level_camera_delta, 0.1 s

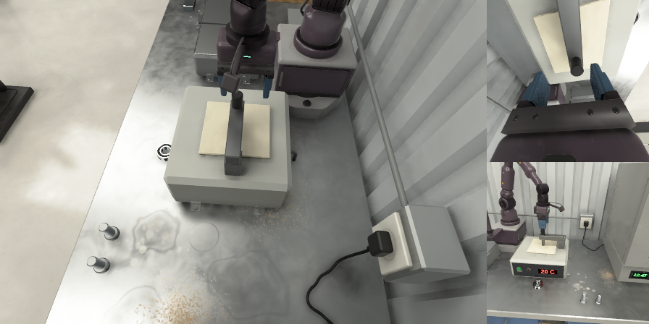R 15 358 392, 1 100 0, -100 1 6, 70. Camera 620, 3 85 52, 100 -3 0

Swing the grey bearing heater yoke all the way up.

R489528505500500501500
